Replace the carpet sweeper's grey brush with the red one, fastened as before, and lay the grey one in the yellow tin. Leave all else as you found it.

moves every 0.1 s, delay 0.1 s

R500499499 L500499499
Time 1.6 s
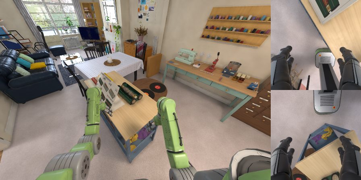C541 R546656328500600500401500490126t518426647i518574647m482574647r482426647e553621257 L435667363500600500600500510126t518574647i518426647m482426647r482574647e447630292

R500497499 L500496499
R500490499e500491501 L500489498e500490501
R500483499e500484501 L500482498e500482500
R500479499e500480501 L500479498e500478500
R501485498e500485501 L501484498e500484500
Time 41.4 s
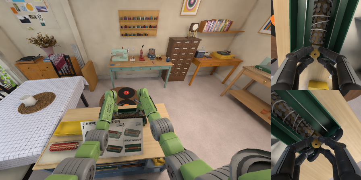C541 R519683380500600500563500578011t518487646i518514646m482514647r482486647e539612304 L459683373501600500524500403012t518514647i518486647m482486647r482514647e457624296

hold
R500497497500523500500t501498501 L500497498500523500500
R500496497500546500500 L500495499501546500500
R501496498500557500500 L500496499501557500500
R501497499500558500500t499500500 L500498498500558500500
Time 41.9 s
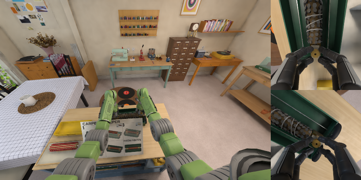C541 R519682379500600500589501546013t519485647i518514646m482514646r482486647e539614304 L459682373501600500483501401012t518514647i518486647m482486647r482514647e457624295

R500498499500558499500t499501500 L500499498500558500500
R500499499500558499500 L500499498500558500500
R500499499500558500500 L500499499500559500500
R500499499500558500500 L500499499500559500500
R500499499500558500500 L501499498500558500500
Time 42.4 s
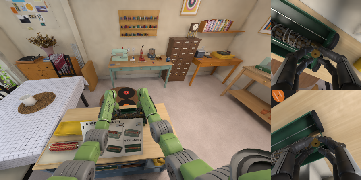C541 R520681380500600500586500448012t518486647i518514646m482514646r482486647e539617304 L459682373501600499407500464012t518514647i518486647m482486647r482514647e457622296

R500499498500559500500 L501499498501558500500
R500499498500559500500 L501499498501558500500
R500499498500558499500 L500499498500558500500e500490502
R500499498500558499500 L500499499500559500500
R500499498500558500500 L500499499500559500500
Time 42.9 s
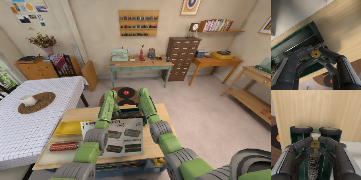C541 R520681379500600500499500400012t518486647i518514646m482514646r482486647e539620304 L459682373500600499421501561012t518514647i518486647m482486647r482514647e457619295

R501499499500559500500 L500499499501558500500
R501499499500559500500 L500499499501558500500
R501499499500558500500 L500499498500558500500
R500499498500558500500 L500498498500559500500
R500499499500558500500 L500499498500558500500
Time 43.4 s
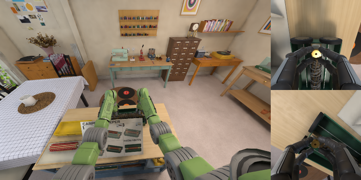C541 R520681379500600500414500449012t518486647i518514646m482514646r482486647e539622304 L459682373500600499511501599012t518514647i518486647m482486647r482514647e457617295

R500499499500558500500 L500499499501558500500
R501499498500559500500 L500499499501558500500
R501499498500559500500 L500500498500559500500
R500499498500558500500 L500500498500559500500
R500499498500558500500 L500499499500558500500
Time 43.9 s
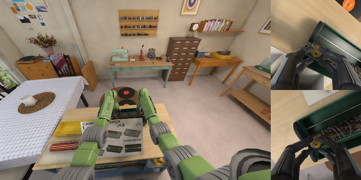C541 R520681379500600500412500548012t518486647i518514646m482514646r482486647e539623304 L459682372500600500591500541012t518514647i518486647m482486647r482514647e457614295

R500501499500558500500 L500500499500558500500e499489504
R501502499500559500500t500504500i500497500m500498500r500503500 L500501499500558499500t500497500i500503500m500503500r500497500
R501503499500558500500t500506500i500495500m500496500r500505500 L500503498500558499500t500495500i500505500m500505500r500495500
R501502499500554500500t500506500m500496500r500505500 L500502498501555500500t500495500i500505500m500505500
R500501498500536500500t500506500i500495500m500495500r500505500 L500501498501536500500t500495500i500506500m500505500r500495500
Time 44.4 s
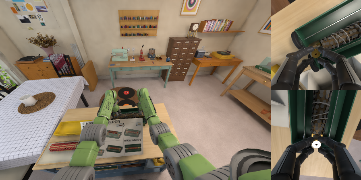C541 R519683379500600499504501600003t518491647i518510647m482511646r482490647e539624304 L459683373501600500577500436004t518510647i518490647m482490647r482510647e457610296

Rt500505500i500495500m500495500r500505500 Lt500495500i500506500m500505500r500495500
Rt500501499i500501500m500495500r500505500 L500499499500502500500t500501500m500505500r500495500
Rm500495500 Lt500497498i500505497m500504498r500496498
Rt500505498i500494498m500495498r500504498 L500499498i500505496m500504497
Rt500508497i500490496m500493496r500507496 Lt500495498i500506497m500505497r500495497
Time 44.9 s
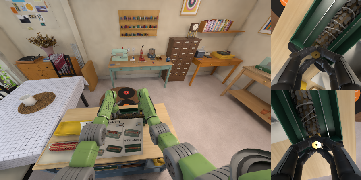C541 R519683379500600500517500598000t518493647i518510647m482508647r482494647e539625304 L459683373501600501568500427000t518508646i518493647m482493647r482507647e457609296

R501499498500496500500 L500498498500496500500
R501499498500477500500 L500499498500477500500t500496499
R501499498500457500500 L500499499500456500500m500506498
R501499498501445500500m500493497 L500500498500444500500t500495498i500507497m500507497r500494498
R500499498501442500500t500506497i500490496m500492496r500508496 L500499498500442500500t500494498i500507497m500508497r500493497
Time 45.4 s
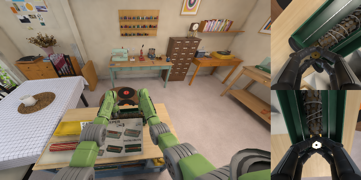C541 R519683379500600500468500595000t518496646i518508646m482507646r482495646e539625303 L459683373500600500595500469000t518507646i518494646m482494646r482506646e457612296

R500499499500441500500t500507497i500489495m500491496r500509496 L500499497500442500500i500509496m500509496r500492496
R500499499500441500500i500488495 L500499498500442500500t500493497i500510496m500510496r500491496
R500499499500441500500 L500500498499441500500i500511495m500511495
R500499498500441500500 L500500498499441500500r500490496
R499499498500442500500 L500499497500442500500t500493497
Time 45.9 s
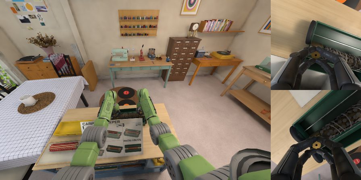C541 R520683379500600500402500520000t518496646i518508646m482505645r482496645e539623304 L459683373500600500575500566000t519506646i518495646m482494646r482506646e457615295

R499499498500442500500 L500499497500442501500
R499499497500441500500r500508496 L500499498500441500500
R499499497500441500500 L500500498500441500500
R500499497500442500500 L500499498500442500500
R500499497500442500500 L500499498499442500500
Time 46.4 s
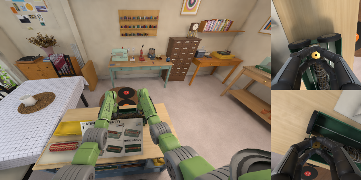C541 R520683379500600500432500426000t519496646i518507646m482504645r482495646e539622304 L459683373500600500482500598000t519506647i518495646m482494646r482506646e457619295

R500499497500442500500 L500499498499442500500
R500499497500441500500 L500499498500441500500
R500499497500441500500 L500499498500441501500
R500499497500442500500 L500500498500442500500
R500500497500442500500 L500500498500442500500
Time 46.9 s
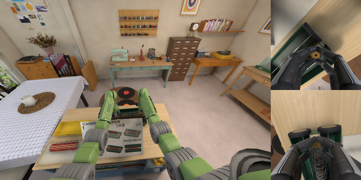C541 R520683379500600500528500404000t519496646i518507646m482505645r482493646e539620304 L459683373500600499407500536000t519506647i518495646m482494646r482506646e457621295

R500500498501441500500e500491502 L500500498500441500500
R500499498501441500500 L500500498499442500500
R500499498500442500500 L500499498499442500500
R500499498500442500500 L500499498500441500500
R500499498500442500500 L500499498500441500500
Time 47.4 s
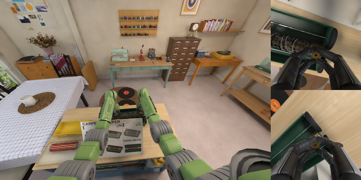C541 R520683379500600500594500465000t519496646i518507646m482505645r482494646e539616304 L459683373501600499415500447000t519506647i518495646m482494646r482506646e457623295

R500499498500441500500 L499499498500442500500
R500499498500441500500 L499499498500442500500
R500499498500441501500 L500499498500441500500
R500499497500446500500 L500499498500445500500
R500498498500465500500 L500498498500465500500
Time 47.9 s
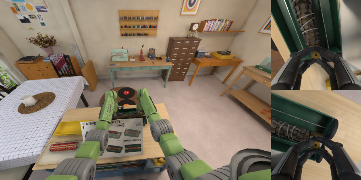C541 R519683379500600500572500569000t519496646i518507646m482506645r482494646e539613304 L459683373501600500512500401000t519506646i518495646m482494646r482506646e457624295

R500496498500485500500 L500496498500486500500
R501494498 L500494498t500494497i500509496m500509496r500492496
R501492498t500505498i500492497m500495498r500507497 L500492499t500495498i500507497m500507497r500493497
R501491499 L500492499
R501491499 L500492499501500500500
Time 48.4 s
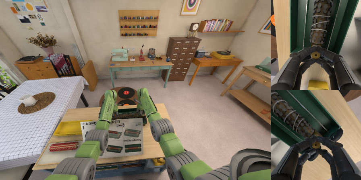C541 R519680379500600500563500578000t519496647i518508647m482506645r482494646e539612304 L459681373501600500524500403000t519506647i518494647m482494646r482506646e457624296

R500495498 L500494499
hold
hold
hold
hold
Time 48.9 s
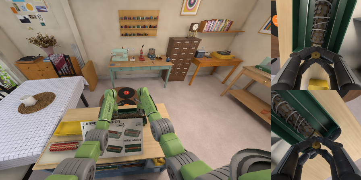C541 R519679379500600500563500578000t519496647i518508647m482506645r482494646e539612304 L459680373501600500524500403000t519506647i518494647m482494646r482506646e457624296

R501496499500504500500m500495498r500506497 L500496498500506500500i500507497r500494497
R501494499500509500500t500504498i500494497m500497499r500505498 L499492497500514500500t500496498i500506497m500506498r500495498
R501492498500515500500i500494498 L496489497500522500500i500505498m500505498r500496498
R502492497500520500500 L490489497500527500500
R505492497500524500500 L472491494500525501500
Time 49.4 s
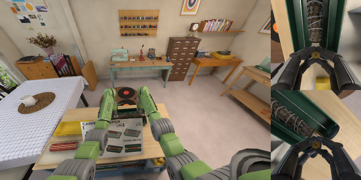C541 R520677379500600500577500564000t519496647i518508647m482506646r482494646e539612303 L457676373501600500496500400000t519506646i518494647m482494646r482507646e456623295

R508494496500526500500 L453492491500520501500
R509496495500526500500 L442495490500516500500
R510498496500526500500m500497499r500504498 L440499490500514500500t500497499
R511499496500527499500 L440500489500514500500i500505498
R512500495500527499500i500495497 L440499490500514500500m500504498
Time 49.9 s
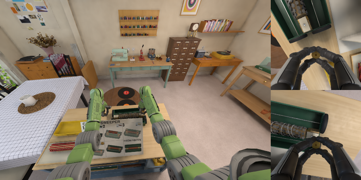C541 R525676378500600500598500518000t519496647i518508647m482506646r482494646e542614302 L427675368501600500464501407000t519507647i518494647m482494646r482507646e445623293

R514500495500526500500i500495498 L440499490499514501500
R515501494500526500500 L441500489500513501500
R515500495500527500500m500498499 L442500485500514501500r500496499e473489498
R514501494500527500500t499503499 L444499479500515500500
R514500494500526500500 L450499471500516500500
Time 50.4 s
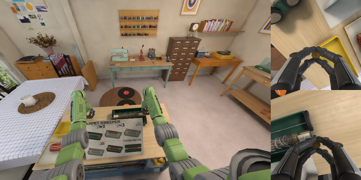C541 R532676376500600500596500471000t519495647i518508647m482507646r482494646e545618299 L397675361502600500442501419000t519507647i518494647m482494646r482507647e431619291

R514501495500526500500 L456500463500517501500
R515501495500526500500 L466502454500518501500
R515501495499527500500 L474502447500517501500
R514502494500527500500 L485501441500516501500
R512504495500527500500 L494500439500515500500
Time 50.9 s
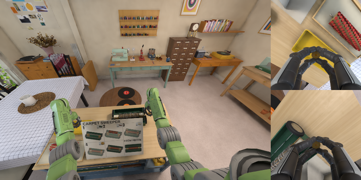C541 R539677374500600500575500434000t518495647i518508647m482507646r482494646e548621297 L383676339501600500422501437000t519507647i518494647m482494646r482507647e427626276

R511505495500526500500 L501501438499514500500
R511506496500526500500 L505502440499514500500
R512513496500525500500 L506503440499514500500
R512521496500524500500 L505505441498514500500e522503463
R508527498500521500500 L505512447498515500500
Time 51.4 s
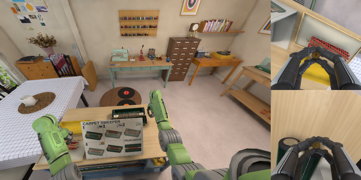C541 R544683373500600500538500408000t518495647i518508647m482507646r482494646e550625296 L383678309500600501409500458000t519507647i518494647m482494646r482507647e437632254

R504531499500518500500 L504522457499517500500
R502530500501516500500 L503533475499518500500
R501527500501514499500 L502539490499518500500
R500521500501509500500 L501535498499515500500
R500516499500505500500 L500528499500511500500
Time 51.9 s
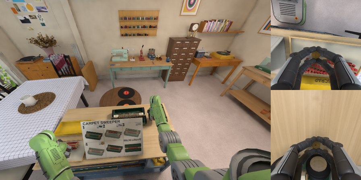C541 R545698373500600500513500401000t518495647i518508647m482507646r482494646e550629296 L384693297501600499401501487000t519507647i518494647m482494646r482507647e443637247

R500511498 L500520499
R500509497501501500500 L500514499i500504498
R500506498t500501499i500497499m500499500r500501500 L500507499t500499499i500502499m500502499r500498499
Rt500499499i500499499m500500501r500499500 Lt500501500i500499500m500499500r500500499
R501502498t500491500i500506500m500507501r500492501 L501501499t500508500i500492500m500492500r500508500
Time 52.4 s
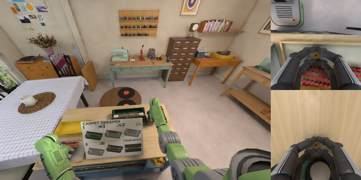C541 R545702373500600500510500401000t518494647i518508647m482508646r482493646e550630296 L384700297501600499400501492000t519507647i518493647m482493646r482507646e443638247

Rt500490500i500508500m500508500r500491500 Lt500508500i500491500m500491500r500509500
R501501499t500491500m500508500r500491500 Li500492500r500508501
Rt500493500i500506500m500506500r500493500 Lt500504500
Rm500503500r500495500 Lt500503500
Ri500504501 Lt500501500
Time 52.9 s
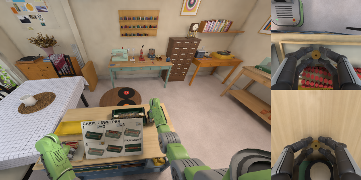C541 R545702373500600500511500401017t518483646i518515646m482515646r482483646e551630296 L384700297500600499400500492015t519516646i518485647m482484646r482515647e443638247

Ri500501500r500499500
Rt500502499i500497499m500497499r500504499 L500500499
Rt500503499i500496499 Lr500502500
hold
R500500499
hold
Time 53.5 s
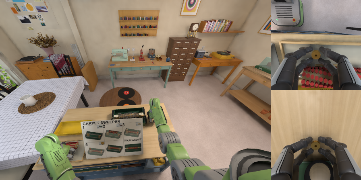C541 R545702373500600500511500401012t518485645i518512645m482513645r482486645e550631295 L384700297501600499400500492016t519516646i518484647m482484646r482516646e443638247

R500500499m500499500r500501500
R500501500
hold
hold
R500497499 L500488499500502500500t500503500i500497500m500497500r500504500
R500493499t500499501i500501501m500501501r500499501 L500475499500504500500i500496500
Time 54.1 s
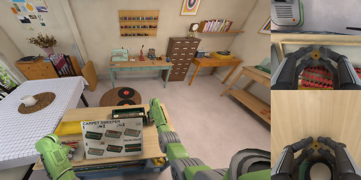C541 R545702373500600500511500401011t518485645i518512645m482512645r482487645e550630296 L384700297501600499400501492016t519516646i518484647m482484646r482517646e443638247

R500488499t500497501i500505501m500504501r500496501 L499460499500508500500i500497500m500497500
R501486499t500496501i500507501m500506501r500495501 L499453502500512500500r500501500
R501482499r500495501 L499455516500516500500r500499500
R501479499 L499464533500518500500r500499500
R500478500 L499478549499518499500
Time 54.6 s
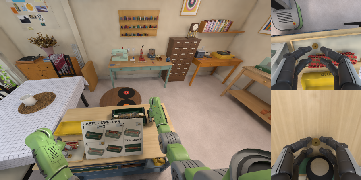C541 R545694373500600501511501401021t518481646i518519646m482518646r482482647e550629295 L383679304500600500401500515022t519519646i518481647m482481646r482519646e439631252

R500478500 L498490559500517499500
R500477500 L499496564500516500500
R500476499m500501500 L500497563501516500500
R497477500 L503495561501516500500
R493478501t500499500i500501500m500502500r500499500 L507493559502517501500
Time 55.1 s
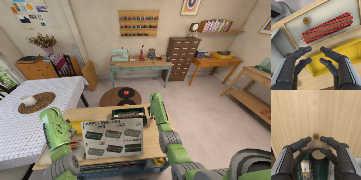C541 R545684372500600501511501401022t518481646i518519646m482519646r482481647e551627294 L383676331501600498408502540022t519519646i518481647m482481647r482519646e428622273

R488481502m500501500 L516492559502518501500
R484485503t500498500i500502500m500502500r500498500 L527494556502520500500t500501500i500499500m500499500r500501500
R480490505m500501500 L539496548502520500500
R478494506t500498500m500501500r500498500 L549498539502520501500t500502500i500499500r500502500
R477495506i500501500m500501500 L558499528501519501500t500501500m500499500r500501500
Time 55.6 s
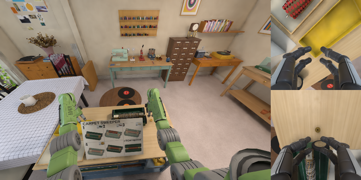C541 R537677375500600500511500401026t518479646i518521646m482521646r482479647e547623298 L395674359500600498427501568024t519520647i518480647m482480647r482520646e430614291

R478494506i500501500 L562499520501518500500t500501500i500499500m500499500r500501500
R479495506i500501500m500501500r500499500 L564499512501516500500m500499500r500501500
R480495505t500499500i500502500m500502500r500499500 L563499509501516500500t500501500i500498500m500498500
R481498504r500499500 L563500508500516499500r500501500
R483501504t500498500i500502500m500502500r500498500 L563499508500516499500t500502500r500502500
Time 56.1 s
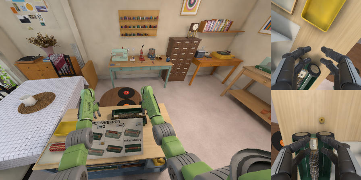C541 R524675379500600500511500401029t518477646i518523646m482523647r482478647e541619303 L430674369499600499453500588027t519521647i518478647m482478647r482521647e445616293

R486504503 L562499507500515499500t500501500r500501500e526495505
R490507502t500498500m500501500r500498500 L560500506500515499500t500502500i500498500m500498500r500502500
R494508500t500499500i500501500m500501500 L552503505500516499500
R497507499 L541508503500516500500t500502500i500498500m500498500r500502500
R499506499 L524513502501514500500
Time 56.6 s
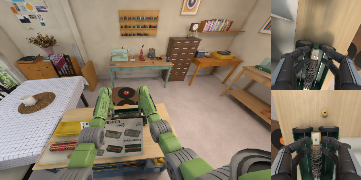C541 R520678380500600500510500401033t518475646i518524647m482524647r482475647e538618304 L455675372499600499477501597031t519524647i518476647m482476647r482524647e456614295

R501504499 L509514501501511499500i500499500m500499500
L501509499501506499500
R500500498 L499503499
hold
L500499498500500500500
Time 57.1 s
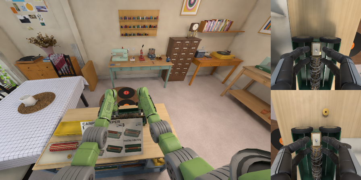C541 R520680380500600500511500401033t518475646i518525647m482525647r482475647e539619304 L460680373500600500490500599033t519525647i518475647m482475647r482525647e458616295

hold
hold
L500499499
R501498499
hold
hold
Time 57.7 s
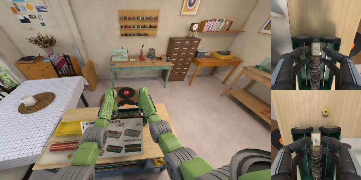C541 R520680380500600500511500401033t518475646i518525647m482525647r482475647e539619304 L460680373500600500490500599033t519525647i518475647m482475647r482525647e457616295

hold
R501506498 L499505499
R502512498 L499512499
R502516498 L499515499
R501514498 L499513499
R501513498 L499512499
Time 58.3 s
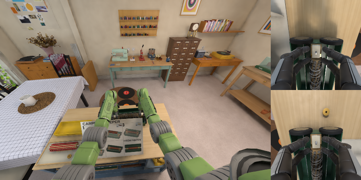C541 R520685380500600500511500401033t518475646i518525647m482525647r482475647e539620304 L459685373500600499490501599033t519525647i518475647m482475647r482525647e457617296

R501509498 L500510498
R501505498500500500500
L500501498
hold
hold
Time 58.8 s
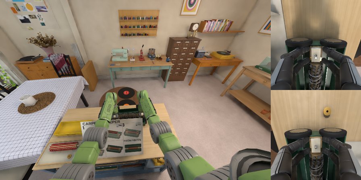C541 R520688380500600500510500401034t518475646i518525646m482525647r482475647e539621304 L459688373500600500490500599034t519525647i518475647m482475647r482525647e457618296

L500499499
Ri500496500m500495500r500506500 Li500505500m500505500r500495500
hold
Ri500501500m500495500r500502500 Li500501500m500505500r500495500
Rt500502499i500497499m500497499r500505498 Lt500499500i500502499m500501500r500499500
Rt500506498i500492497m500492497r500510496 Lt500496499i500508498m500506498r500494498
Ri500491498 Lt500494498i500511497m500508497r500491497
